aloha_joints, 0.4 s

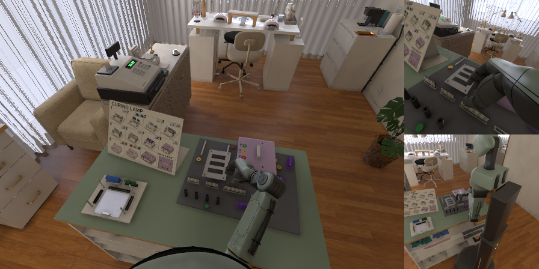R joints 43 8 105 37 -82 -17, 552 -212 106, 17 37 -91, 97 -23 9, 32, tips 20 30 149, 31 82 150, 8 81 150, -14 49 80. Torso joints 715. Base. Camera 109 -13 867, 69 -11 -72, -16 -99 0
[0.744, 0.136, 1.827, 0.653, -1.440, -0.300, 0.28, 0.020, 0.030, 0.149, 0.031, 0.082, 0.150, 0.008, 0.081, 0.150, -0.014, 0.049, 0.080, 0.715, 0.000, 0.000, 0.000]

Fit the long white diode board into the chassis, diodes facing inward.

[0.786, 0.053, 1.867, 0.592, -1.326, -0.207, 0.28, 0.020, 0.030, 0.149, 0.031, 0.082, 0.150, 0.008, 0.081, 0.150, -0.014, 0.049, 0.080, 0.715, 0.000, 0.000, 0.000]
